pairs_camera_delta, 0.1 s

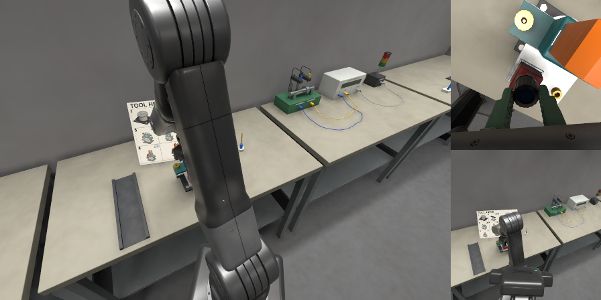R -127 61 769, 0 73 68, 48 -60 64, 32. Base. Camera 736, 0 -73 -68

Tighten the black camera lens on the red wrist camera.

position x=+0 y=+1 z=+0 rotation rx=+0.5 ry=+12.1 rz=+11.2 grip=-32 | base forward=+0 left=+0 turn_left=+0.0
